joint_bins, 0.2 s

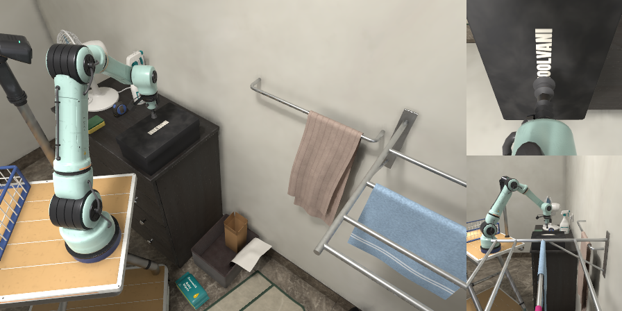R joints -76 29 1 104 -1 47 19, 446 443 185, 0 1 -100, -85 52 0, 40. Camera 673 -676 1068, 7 69 -72, 99 -10 -1

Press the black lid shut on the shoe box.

126 113 129 129 128 142 131 255
